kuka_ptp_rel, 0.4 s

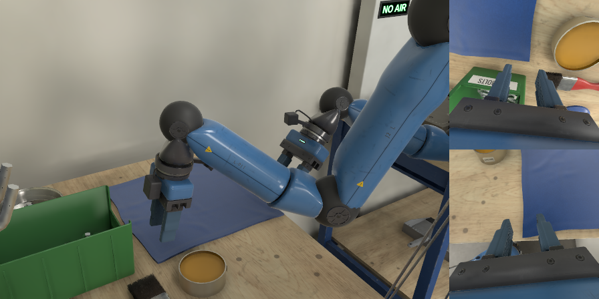R joints -56 17 96 24 -79 142, 325 304 985, -3 67 -74, 99 10 5, 42. L joints 56 14 111 -4 -114 31, 318 597 983, 6 19 -98, -100 3 -5, 42. Torso joints 729. Camera -307 837 1502, 76 -46 -47, -51 -86 1

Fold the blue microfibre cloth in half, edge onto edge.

R: PTP_REL {A1 0.10, A2 -2.05, A3 -6.65, A4 2.66, A5 8.85, A6 -4.70}
L: PTP_REL {A1 1.05, A2 -1.11, A3 -7.45, A4 1.06, A5 6.07, A6 2.54}
